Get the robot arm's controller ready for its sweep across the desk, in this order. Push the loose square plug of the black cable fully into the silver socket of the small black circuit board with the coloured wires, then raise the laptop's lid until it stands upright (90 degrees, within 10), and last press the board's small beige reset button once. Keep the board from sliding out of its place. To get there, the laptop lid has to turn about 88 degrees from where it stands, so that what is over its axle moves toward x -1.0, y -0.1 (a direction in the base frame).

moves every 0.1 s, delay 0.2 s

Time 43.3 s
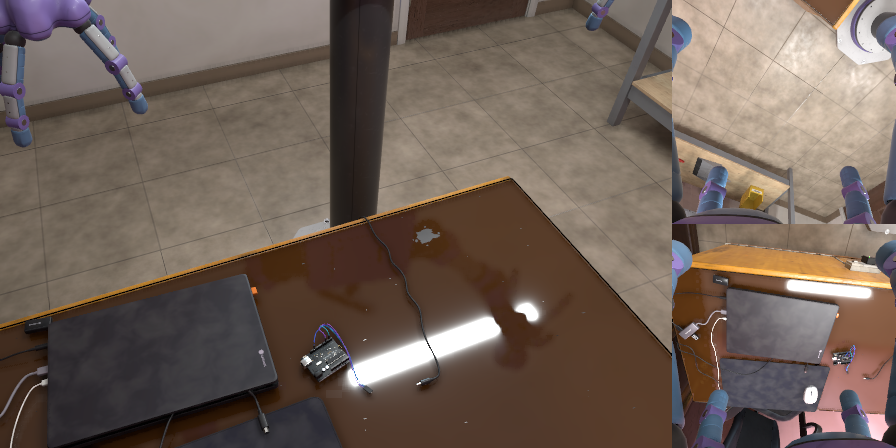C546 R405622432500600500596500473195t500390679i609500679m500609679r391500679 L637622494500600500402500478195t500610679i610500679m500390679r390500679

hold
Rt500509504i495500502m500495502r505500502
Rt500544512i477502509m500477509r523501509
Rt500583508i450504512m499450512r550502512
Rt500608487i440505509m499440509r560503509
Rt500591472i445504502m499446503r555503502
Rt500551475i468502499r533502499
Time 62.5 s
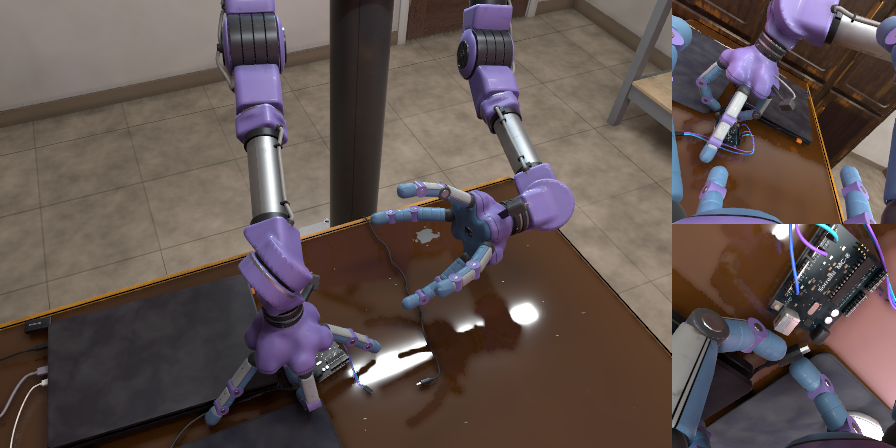C546 R486727372508599487544485412012t500490662i646500658m500521663r354500657 L531680408408500460490403524195t500610679i610500679m500390679r390500679

Rt500501498i497500502m500494496r502500502
Rt500503496i493500506m500489493r506500505
Rt500505495i492500506m500488492r510500508
Ri492500506m499490494
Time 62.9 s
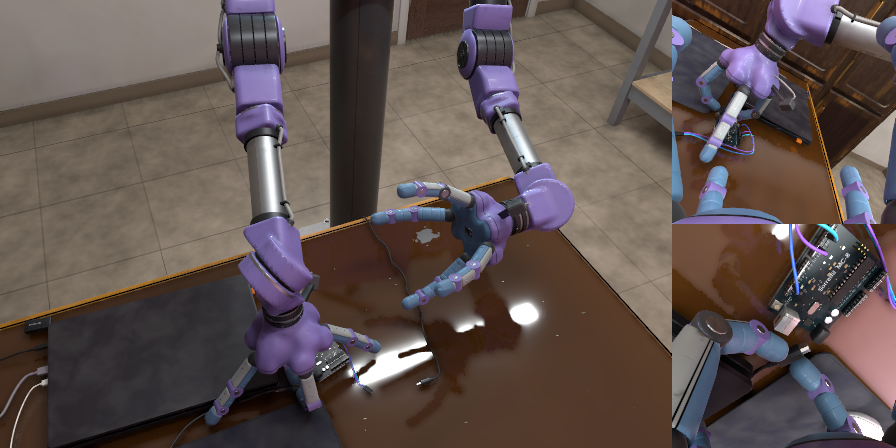C546 R486727372508599487544485412009t500491661i644500659m500520662r355500658 L531680408408500460490403524195t500610679i610500679m500390679r390500679

Rt500506496i492500506r508500506
Ri492500505m498492495r508500506
Ri492500505
Ri492500505m498491495r508500506
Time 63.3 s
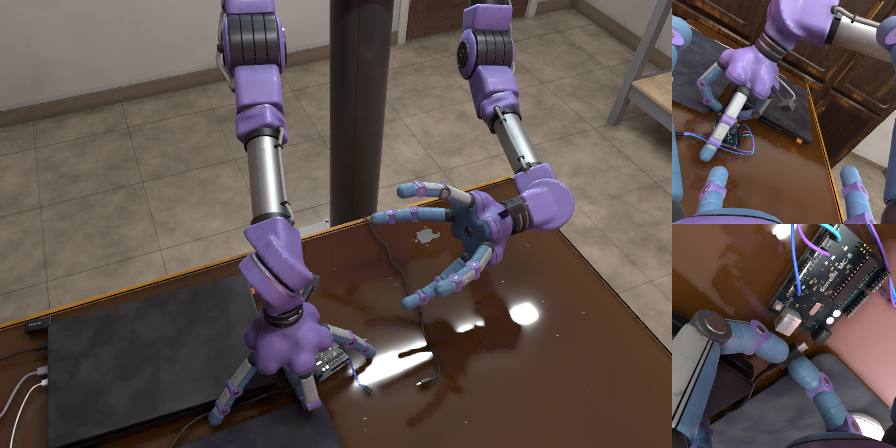C546 R486727372508599487544485412007t500492661i636500665m501518661r360500662 L531680408408500460490403524195t500610679i610500679m500390679r390500679

R500500501501499500500t500509493i492500505m498486491
R499498501501498501500t500510492i492500505m498484489
R498497502501496502500t500511492i492500505r508500506
R497497505501494502500i492500505m499483488r508500505
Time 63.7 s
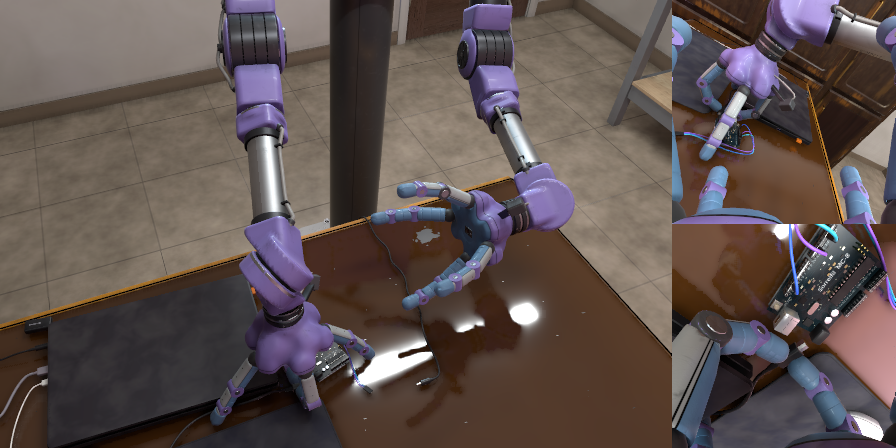C546 R486727372508599487545485412007t500492661i633500667m501518661r362500664 L531680408408500460490403524195t500610679i610500679m500390679r390500679

R496498506502494502500i492499504r508500505
R495499506502494502500i492499504m499482487r508500505
R495500506502494502500i493498504r508500505
R495501507501495502500
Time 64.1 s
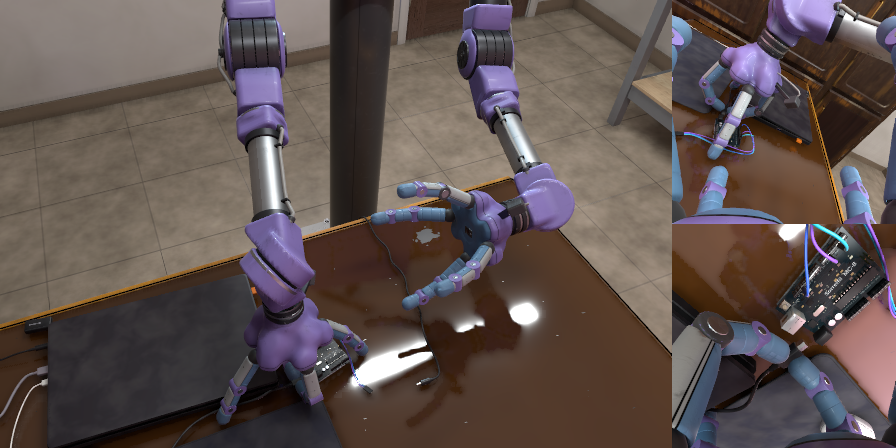C546 R486725373506599489551488415006t500493661i626502671m501518661r371500670 L531680408408500460490403524195t500610679i610500679m500390679r390500679

R496501506501496503500i495498503r504500502
R496502506502496503500t500511491i493498503
R496502505501496502500
Rr503500501 L500500500
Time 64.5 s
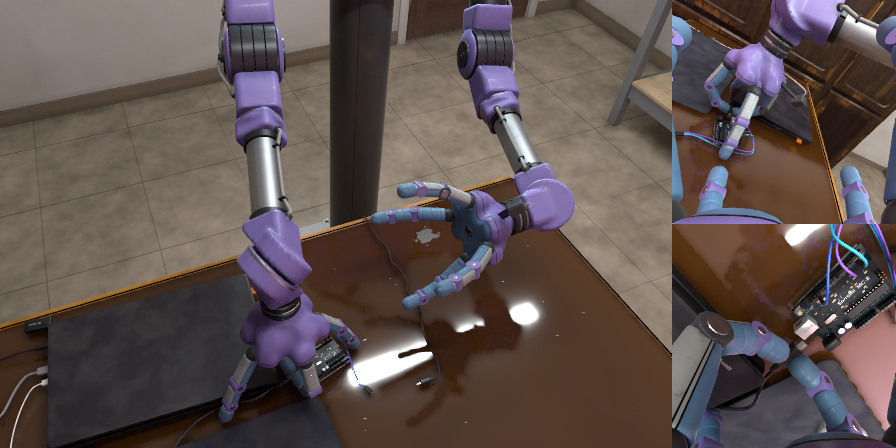C546 R484724376504600492557491419006t500493662i622502674m502518661r378500675 L531680408408500460490403524195t500610679i610500679m500390679r390500679

R498503502
hold
Rr504500502
Rt500514487i496498502m498478482 L496502497
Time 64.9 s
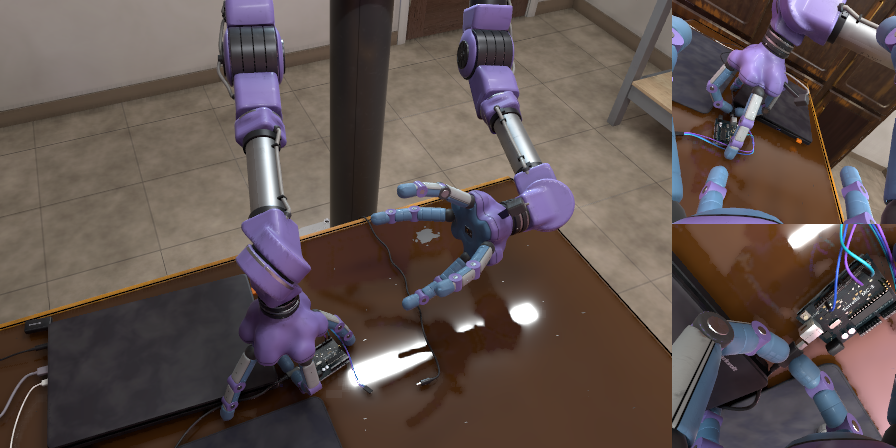C546 R483724376504600493559491420006t500493662i619502675m502518661r380500675 L531680408408500460490403524195t500610679i610500679m500390679r390500679

R499503502500498501500t500515486m498476481r504500502 L489505493499499500500
R498504503500497501500 L479508488497499499500
R498504503500497501500 L470512484497499498500
R499505503500497501500 L464513481496499498500
R499505503500496501500 L461514481496498498500
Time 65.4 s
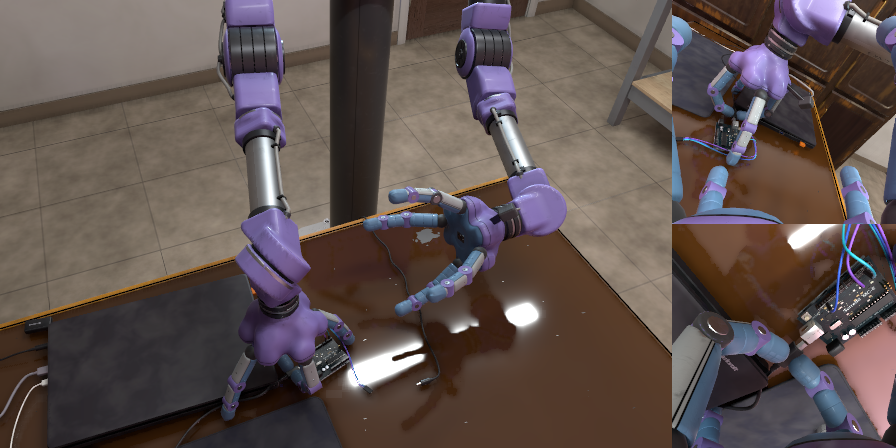C546 R483724377505600493560491421006t500493662i619503675m502518661r381500676 L526682406408500460489404526195t500610679i610500679m500390679r390500679

L463513483496498498500
R498505503 L469511485497498498500
L474509487498499498500
L477506492498499498500
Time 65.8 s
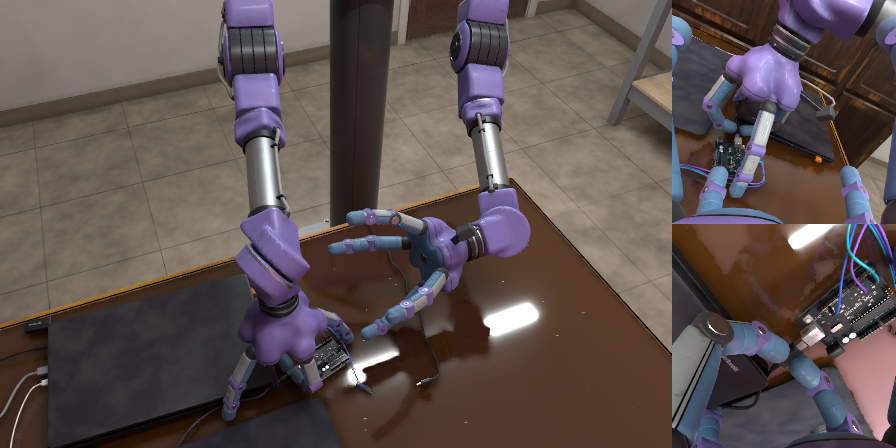C546 R483724377505600493562491422006t500493662i619505675m502518661r381499676 L511688398409499458487406531195t500610679i610500679m500390679r390500679

R499505502 L480504495498499498500
L486507498500499497500
L492508498502499496500
L496510500502500496500
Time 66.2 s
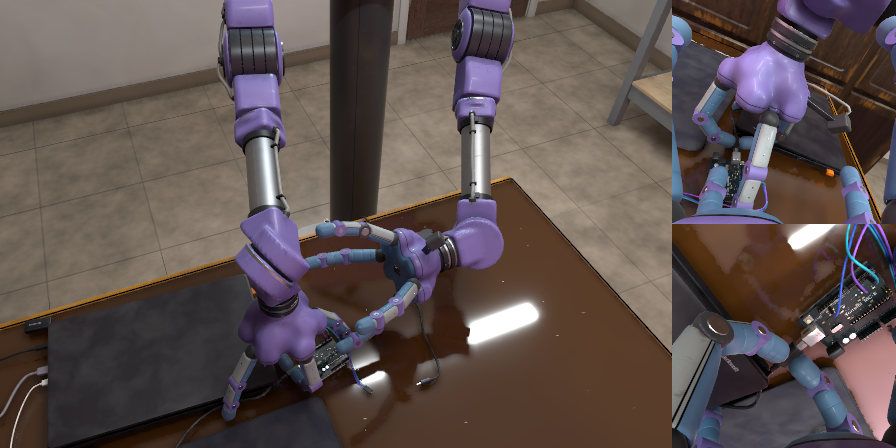C546 R483724377505600493562491422006t500493662i619505675m502518661r381500676 L501691394410499457485407535195t500610679i610500679m500390679r390500679

L499508500502500497500
L501508499502500497500
L500509500502500497500
L501507499502500496500
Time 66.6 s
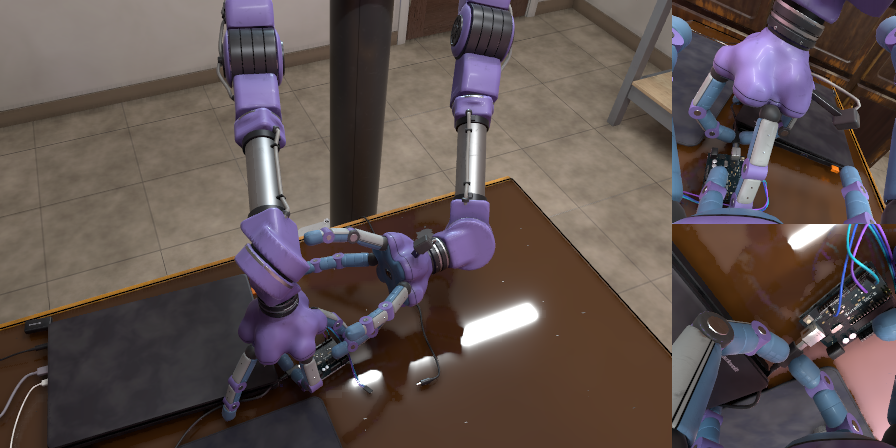C546 R483724377505600493563492422006t500493662i619504675m502518661r381500676 L499694394410504457480408533195t500610679i610500679m500390679r390500679

L501509501503500496500
L501510501503500497500
L501511501503500497500m497493497
L501511501503500497500m496488496
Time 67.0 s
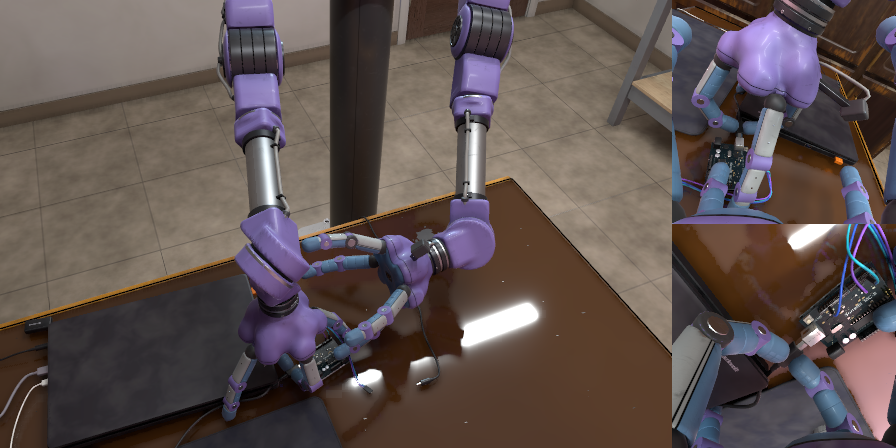C546 R483724377505600493563491422005t500493662i619504675m502518661r381500676 L499697394410510457475408530193t500610679i610500679m503398681r390500679

L501511502503500497500m495483494
Lm493478493
Lm493474491
L501507502m492470490
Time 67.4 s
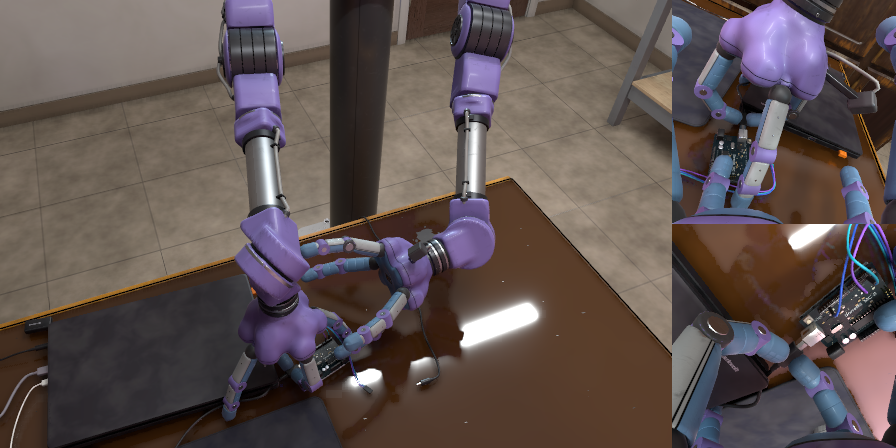C546 R483724377505600493563491422005t500493662i619504675m502518661r381500676 L499699394411514457472408528184t500610679i610500679m505406683r390500679

Lm491468488
Lm491465486
Lm491463484
R499506502 Lm491461482
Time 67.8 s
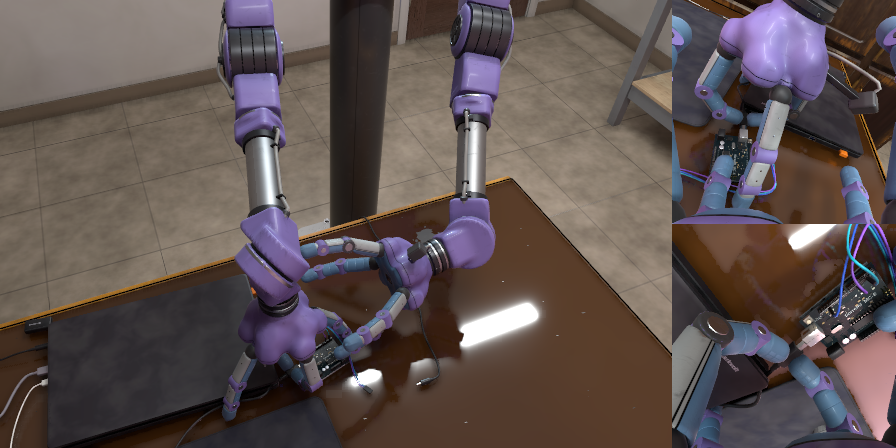C546 R483724377505600493563491423005t500493662i619504675m502518661r381500676 L499699394411515458471408528185t500610679i610500679m504405684r390500679

R500507502499498500500 Lm491459481
R500508501498498500500 Lm491457479
Lm491456478
R500508502499499501500 Lm491454476
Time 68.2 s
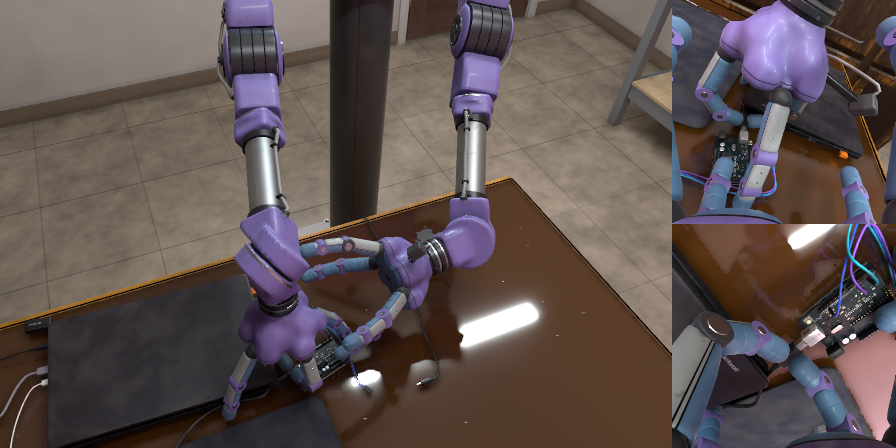C546 R483724377505600492563491423005t500493662i619504675m502517661r380500676 L499699394411515457471409529187t500610679i610500679m502403683r390500679

Lm491453474
Lm491451473
Lm491450471
Lm492449471
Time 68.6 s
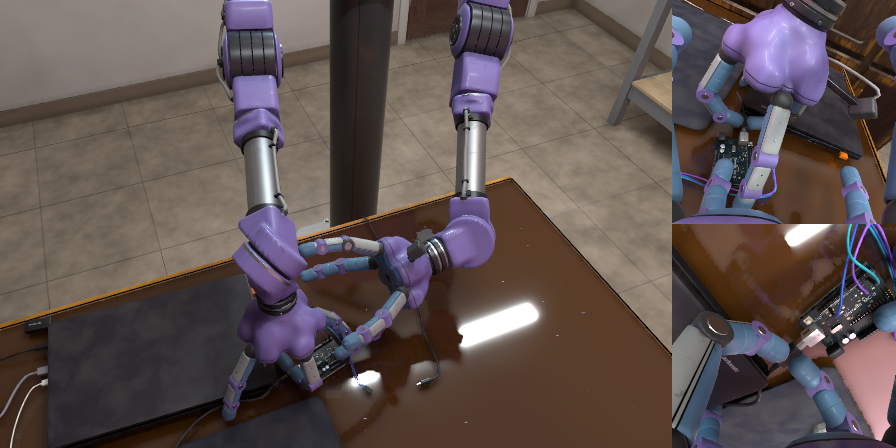C546 R483724377506599491562489423005t500492662i619504675m502517661r380500675 L499698393411515457471409529189t500610679i610500679m501401682r390500679

R501508502 Lm492449470
R502508503 Lm492449469
R503508503
R504508504
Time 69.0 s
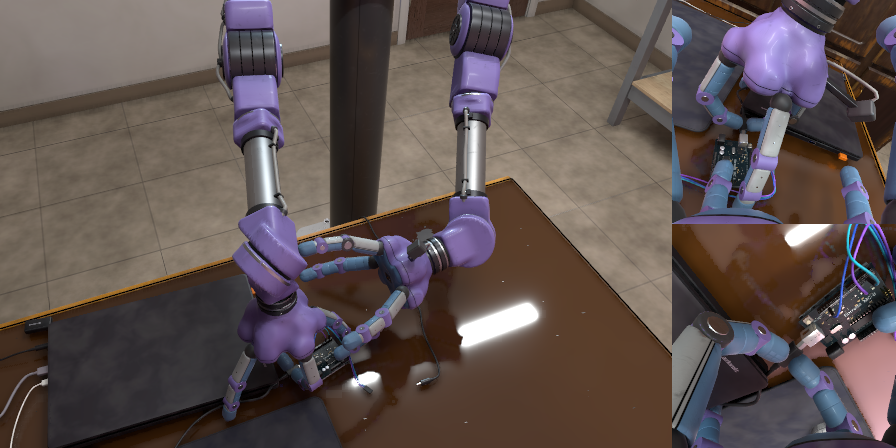C546 R483724377506599491563489423005t500492662i619504675m502517661r380500675 L499698393411514457471409529191t500610679i610500679m499400684r390500679

R505508504 Lm493450468
R506508505499498502500 Lm493451469
R507508505 Lm494453470
R508508506499497502500 Lm494454472
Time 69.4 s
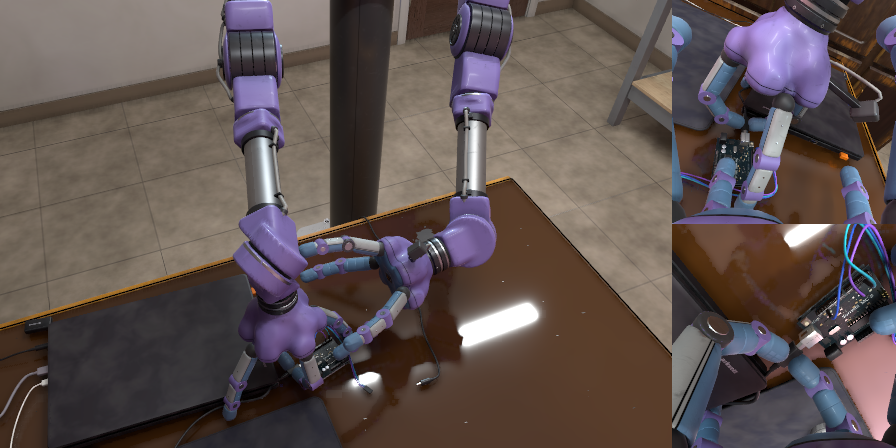C546 R484724378507599491563489423005t500492662i618504675m502517661r379500675 L499698393411515457471409529188t500610679i610500679m499402686r390500679

R508507506 Lm494456473
R509507506 Lm493458474
R509507506 Lm493460475
R508507505 L500511506
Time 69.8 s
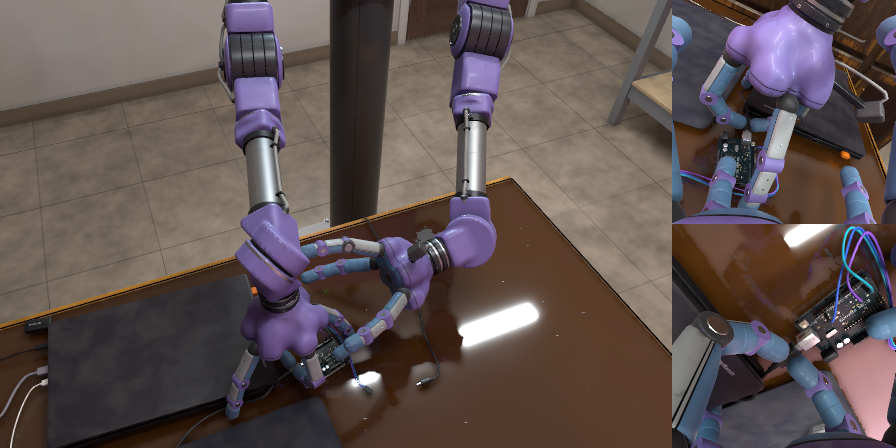C546 R484724379507599491564489424005t500492662i617504675m501517661r379500675 L499699393411516457470409529186t500610679i610500679m500404684r390500679

R508507505499498502500 Lm492459480
Lm492457481
Lm492455480
Rt500517485m500476480 Lm492453479
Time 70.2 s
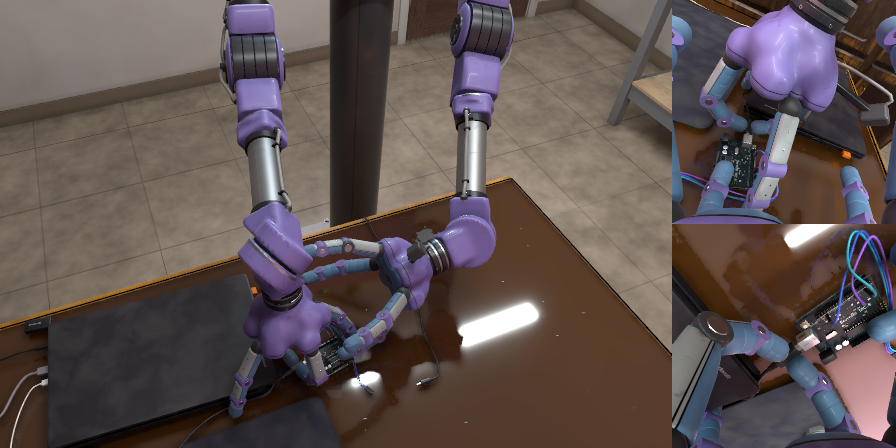C546 R485724380507599492564489424005t500492663i617504676m500517662r379500675 L499699393411516457470409529187t500610679i610500679m501403679r390500679

Lm492451477
Lm493450476
Lm494449474
R507507503 L500514510503501502500
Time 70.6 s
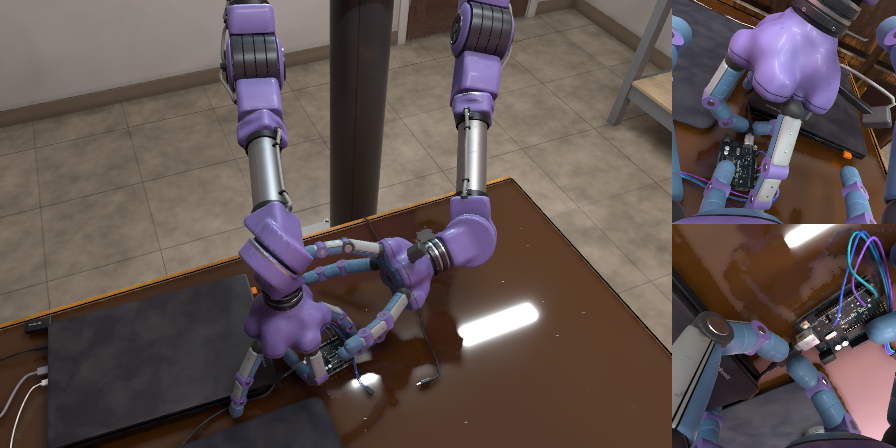C546 R485724380507599491564489424005t500492663i617504676m500517662r379500675 L499698392411517457469409528187t500610679i610500679m499403681r390500679

L500516511
R508507502 L500518512503501501500m494449472
L500518512503502501500
R509507502 L500517513m492447471
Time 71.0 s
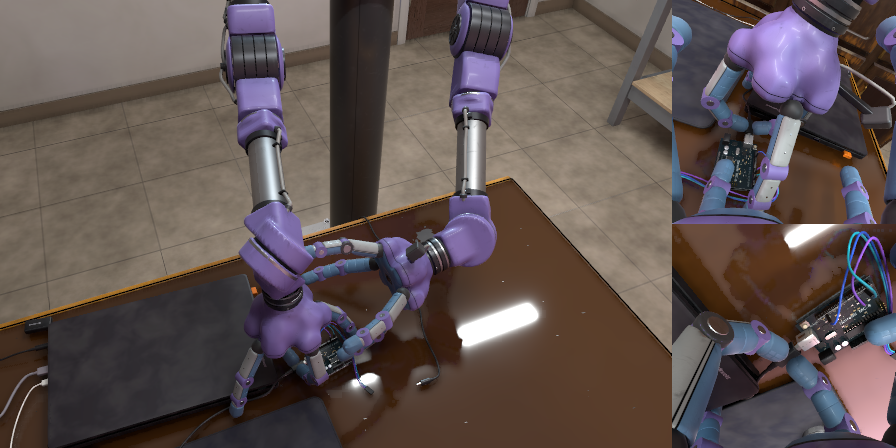C546 R485724379507599492564489424005t500492663i617504676m500517662r379500675 L499699392412518457468410528187t500610679i610500679m501403682r390500679

L500517512504502502500m491446470
R509507502 L499516513m490445469
R509507502 L500516512504502503500m488444469
R509507503 L500516513
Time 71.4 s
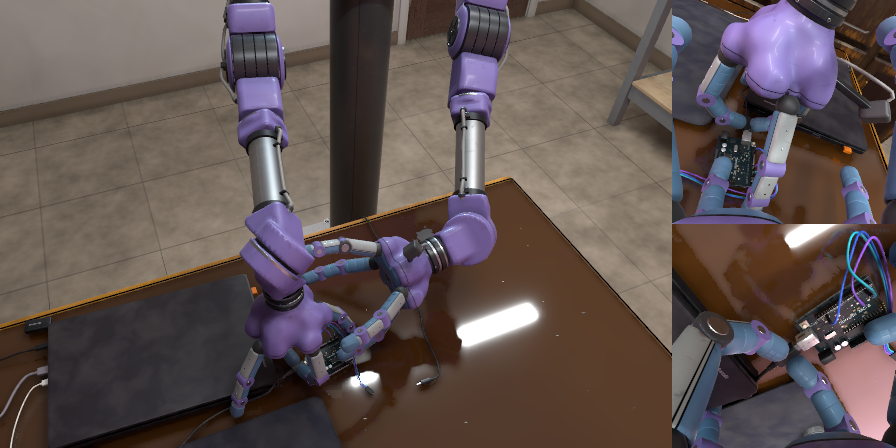C546 R486724379507599492565489424005t500492663i617503676m500517662r379500675 L499699393411520458467410529187t500610679i610500679m504403682r390500679

R510507503
Lm486446468
hold
hold
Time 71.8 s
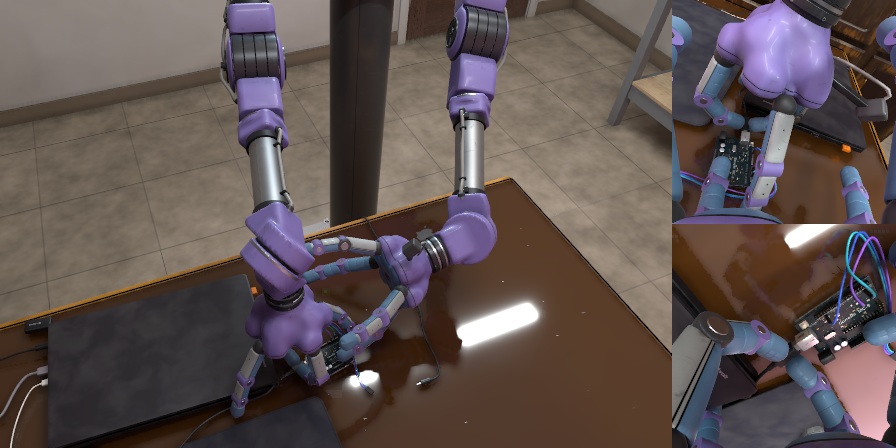C546 R486724379507599492565489424005t500492663i617503676m500517662r379500675 L498699394411519459467411530188t500610679i610500679m505402683r390500679

R508506502 L500516510506501504500m484446467
R507505501 L499514511
R505504499 L499513511505502505500m483446467
R504503499 L499513512m483448468
R503503498 Lm482449469
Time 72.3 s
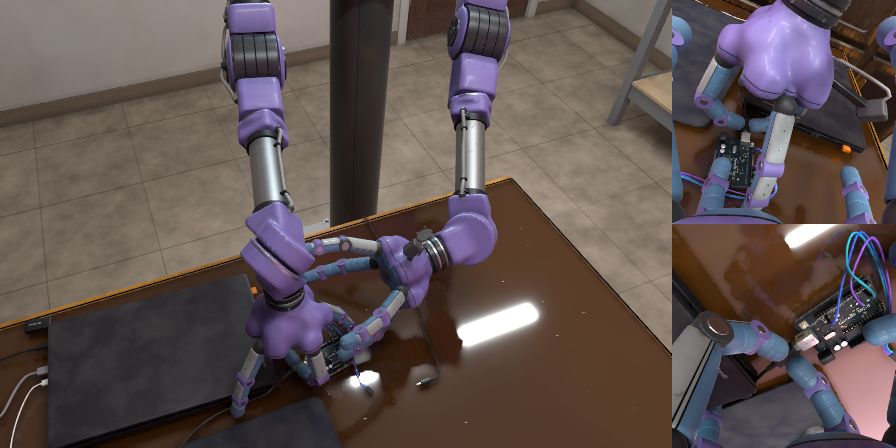C546 R486724379507599492565489425005t500492663i617502676m500517662r379500675 L499699394411519459467411530190t500610679i610500679m505400682r390500679

R503502499r503501501 L499514512506501504500m483450469
R503502498500500502500t500510489i503498499m500482486r496501498 L500515511m482451469
R503502497501501502500t500497496i514498493m500495495r494501497
R502503497501503502500t500487500i525499485m500505501r485500491 Lm482452469
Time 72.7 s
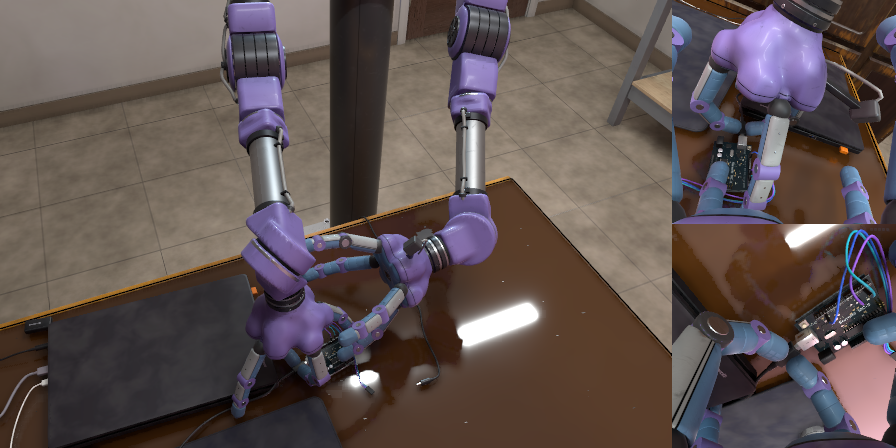C546 R486724379507599492565490425005t500492663i617502676m500516662r380499675 L498698394410517460469411532195t500610679i610500679m503395681r390500679

R501504498501503502500t500487500i518500489m499507502r485500490 L499516510m481452469
R500505498502503502500t500488501i515500488m499509503r482500487
R499504498502503501500t500496501i509500493m500504502r486500489 Lm480453469
Rt500500501 Lm480453468
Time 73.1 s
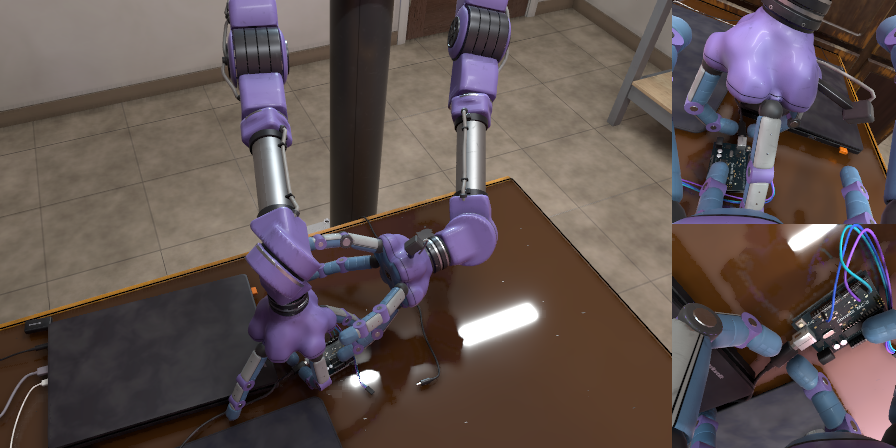C546 R487725379504600494563493422018t500481662i638500664m500519661r368500668 L498697394410516460470411533195t500610679i610500679m503395681r390500679

Rt500502500
Rm500499500 Lm480453468
Lm480453467
Lm480454468
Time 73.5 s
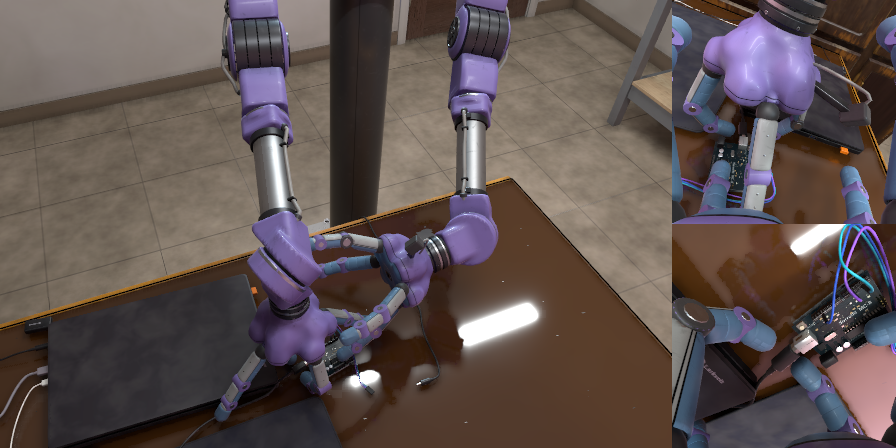C546 R486726379503600496560494421026t500477663i647500657m500523663r355500658 L499697394410516459469411533194t500610679i610500679m501396683r390500679

Lm480456469
R500502498 Lm480458471
Lm479460472
Lm479462473
Lm478465475
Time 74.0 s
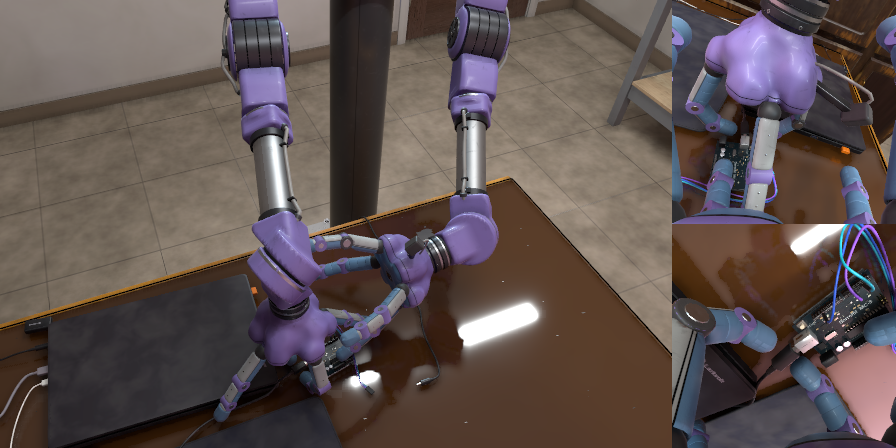C546 R486726378503600496560494421025t500478663i647500657m500522663r354500657 L499698394410517459468411533192t500610679i610500679m501399685r390500679

hold
R500501500 Lm479463479
L500513509m483461480
Rt500505500m500495500 Lm484460479
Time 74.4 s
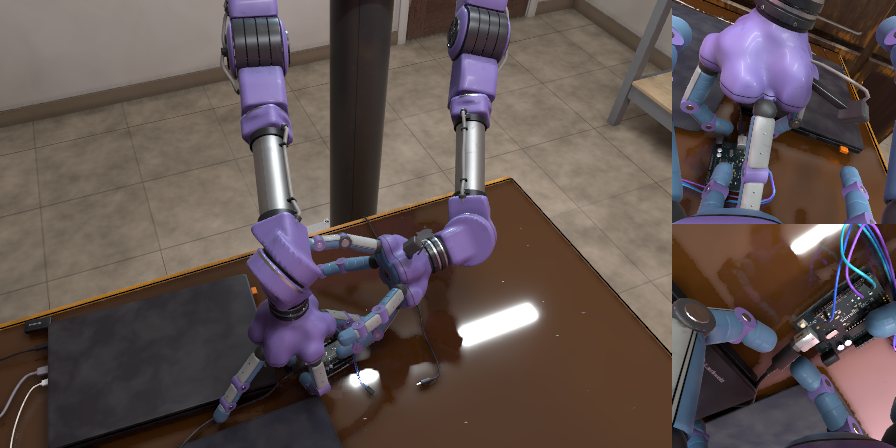C546 R486726378503600496560494421025t500478663i647500657m500522663r354500657 L498698395410516460469411533191t500610679i610500679m496400679r390500679

Lm485459479
R500500499t500505500m500494499 Lm486459479
Rt500505500m500494499 L501516507m487459478
Rt500505500m500495500 Lm487458476
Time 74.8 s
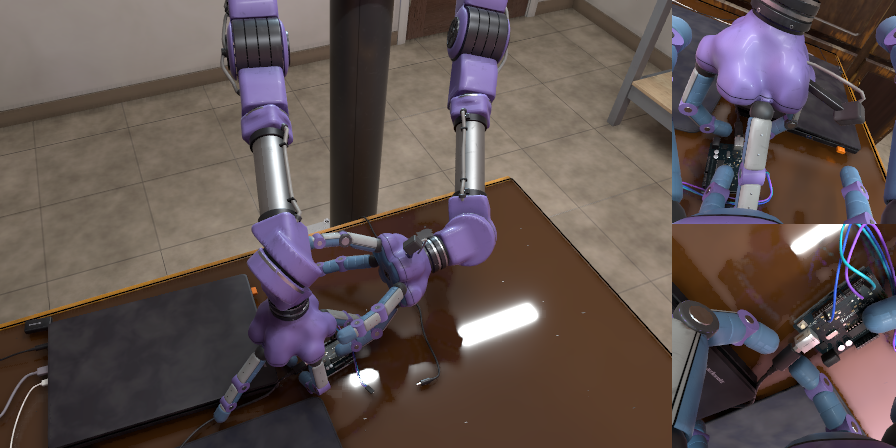C546 R486726378503600496561494421018t500481663i647500657m500519664r354500657 L498698395409516460470410533193t500610679i610500679m496397678r390500679

R500501499t500505500m500498500 Lm488456475
Rt500501499i499500501m500498498 Lm489455474
Rt500503496i497500503m500493494r504500503 Lm490455474
Rt500506494i493500506m500489491r507500506 Lm491454472
